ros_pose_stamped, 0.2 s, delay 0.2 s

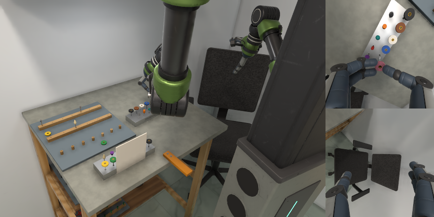R 430 -311 260, 73 -20 -65, 61 -23 76, 126, tips 0 -75 146, 12 74 147, -12 74 147. L 497 59 88, 0 0 -100, 71 71 0, 10, tips 0 14 127, 12 -13 131, -12 -13 131. Base. Camera -324 471 629, 72 -42 -55, -45 -89 9
right_pose: {position: {x: 0.4301, y: -0.3115, z: 0.2601}, orientation: {x: 0.738, y: 0.529, z: 0.265, w: 0.322}}
right_gripper: {position: 0.1261}
right_thumb: {thumb_x: 0.0000, thumb_y: -0.0749, thumb_z: 0.1456}
right_index: {index_x: 0.0115, index_y: 0.0737, index_z: 0.1467}
right_middle: {middle_x: -0.0115, middle_y: 0.0737, middle_z: 0.1467}
left_pose: {position: {x: 0.4974, y: 0.0589, z: 0.0884}, orientation: {x: 0.383, y: 0.924, z: 0.002, w: 0.001}}
left_gripper: {position: 0.0097}
left_thumb: {thumb_x: 0.0000, thumb_y: 0.0139, thumb_z: 0.1273}
left_index: {index_x: 0.0115, index_y: -0.0128, index_z: 0.1312}
left_middle: {middle_x: -0.0115, middle_y: -0.0131, middle_z: 0.1311}
base: {forward: 0.0000, left: 0.0000, turn_left: 0.000}

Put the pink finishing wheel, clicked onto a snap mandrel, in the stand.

right_pose: {position: {x: 0.4300, y: -0.3112, z: 0.2601}, orientation: {x: 0.738, y: 0.530, z: 0.265, w: 0.323}}
right_thumb: {thumb_x: 0.0000, thumb_y: -0.0748, thumb_z: 0.1456}
right_index: {index_x: 0.0115, index_y: 0.0736, index_z: 0.1468}
right_middle: {middle_x: -0.0115, middle_y: 0.0736, middle_z: 0.1468}
left_pose: {position: {x: 0.4972, y: 0.0589, z: 0.0841}, orientation: {x: 0.383, y: 0.924, z: 0.001, w: 0.001}}
left_gripper: {position: 0.0000}
left_thumb: {thumb_x: 0.0000, thumb_y: 0.0009, thumb_z: 0.1193}
left_index: {index_x: 0.0115, index_y: -0.0006, index_z: 0.1239}
left_middle: {middle_x: -0.0115, middle_y: -0.0016, middle_z: 0.1245}
base: {forward: 0.0001, left: 0.0000, turn_left: 0.000}
